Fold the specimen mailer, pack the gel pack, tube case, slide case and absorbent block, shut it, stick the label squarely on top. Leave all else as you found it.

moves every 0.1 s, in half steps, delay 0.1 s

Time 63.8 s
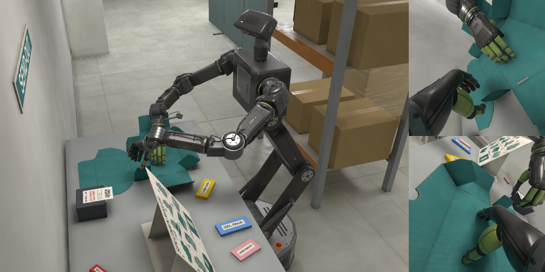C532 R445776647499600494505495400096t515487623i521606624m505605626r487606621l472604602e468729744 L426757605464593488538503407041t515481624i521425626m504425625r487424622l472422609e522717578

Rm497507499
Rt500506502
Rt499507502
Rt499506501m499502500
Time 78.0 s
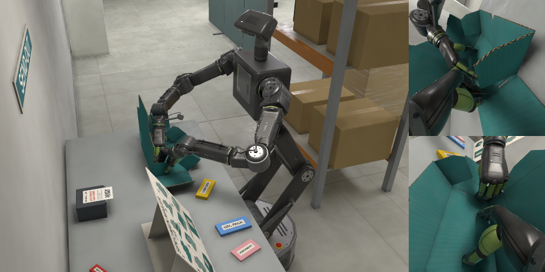C532 R444776647499600495497495400096t516488622i521606624m504606625r487606621l472604602e468729744 L451773615457589486538504407000t517464624i521451625m505449624r488449622l468449610e546725567

R508410503500492500500i500486500m501490499r500488500l500491505e481456508
R519406507498496501500t498510500i500489500m501490499r500488500l500492504
R543432513494510502500t499507499m500495500r500495500l500492503
R565464518489524502500t499502499i500496500m500495500r500495500l500495502
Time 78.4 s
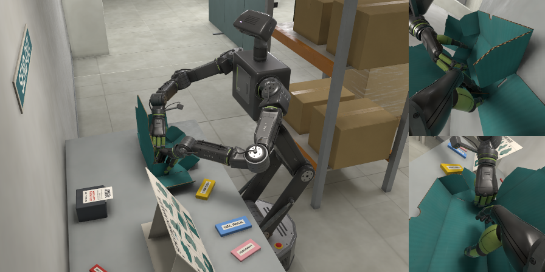C532 R447761648500600497502497400074t516502625i521589625m504593625r487593621l472595607e465721746 L450773614457589486538504408000t517464624i521451625m505449623r488450622l469450610e546725567

R575484520487532500500t500502500m500495500r500495500l500496501
R574492518489534502500t500504500i500497500m500495500r500495500l500496500
R574494518489532502500t500504500m500495500r500496500
R572496517486532502500t500504500i500497500m499500500r500496500l500497500 Lt502487496m499500500r500501499l505503498
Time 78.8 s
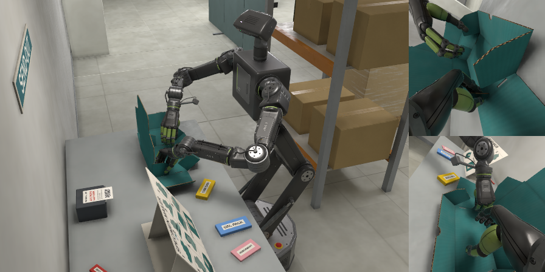C532 R461756652496599489481488403064t515507625i521585625m504587625r487587621l472588609e468725756 L450773614457589486538504408000t517464624i521451625m505449623r488450622l469450610e546725567

R566498512485532505500m500497500
R555502508485530507500t500504500i500497500m500498500
R541506502482528510500t500501500i500499500m500497500l500499500
R531512497482528513500t500504500i500497500m500499500r500499500l500499500
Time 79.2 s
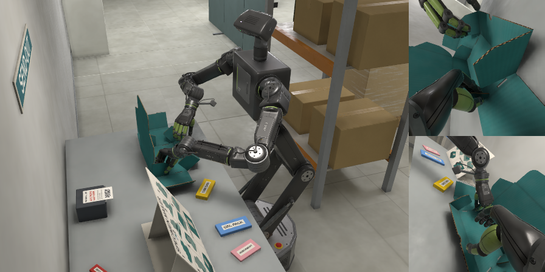C532 R475756655489597479459477412057t515511624i521582625m504584625r487583621l472585609e475735760 L450773614457589486538504408000t517464624i521451625m504449624r487449622l470450610e546725567

R527514495482526513500t500500499i499500500m500499500
R526514493482526513500t500501500i500499500r500499500l500499500 Lr500501500l503503499
R526514493482526516500t500499500m500498500r500499500e549552484
R523514493482526516500t500500501m500499500r500497500l500498500
